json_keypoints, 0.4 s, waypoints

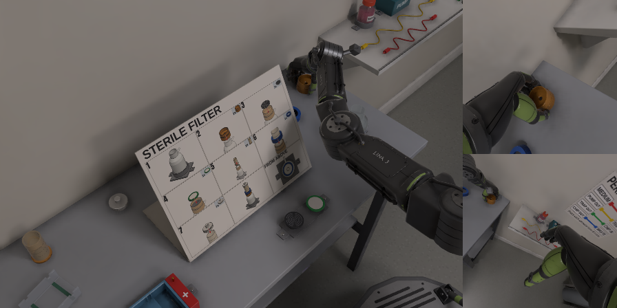R 520 -246 1111, 0 1 -100, 97 25 0, 96, tips 15 -12 123, 21 106 124, 4 106 125, -13 107 122, -28 104 102. L 724 129 819, 0 -1 -100, -100 0 0, 49, tips 15 -18 125, 21 -83 126, 4 -81 125, -12 -78 122, -27 -80 110. Base. Camera -212 759 1792, 60 -24 -76, -38 -93 0
{"right": {"points": [520.3, -246.5, 1231.2, 463.9, -260.4, 1111.2, 576.2, -231.3, 1111.1], "thumb": [15.0, -12.0, 123.1], "index": [21.1, 105.7, 124.2], "middle": [4.0, 106.2, 125.3], "ring": [-12.5, 106.7, 121.6], "little": [-28.2, 104.4, 102.2]}, "left": {"points": [723.4, 130.2, 939.3, 689.5, 129.5, 819.2, 758.4, 129.4, 819.5], "thumb": [15.0, -18.3, 124.5], "index": [21.3, -82.8, 125.5], "middle": [4.3, -81.5, 125.4], "ring": [-12.2, -78.3, 121.5], "little": [-27.3, -79.5, 109.7]}, "base": [0.0, 0.0, 0.000]}

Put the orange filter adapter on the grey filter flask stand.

{"right": {"points": [520.8, -246.7, 1231.1, 463.8, -259.9, 1111.3, 576.4, -231.9, 1110.9]}, "left": {"points": [720.8, 129.6, 949.7, 694.8, 128.0, 829.5, 748.6, 129.6, 829.9], "thumb": [16.4, -37.2, 120.5], "index": [20.4, -68.8, 124.5], "middle": [4.3, -74.5, 124.3], "ring": [-12.2, -77.1, 121.5], "little": [-27.4, -77.7, 109.4]}, "base": [-0.1, -0.3, 0.000]}
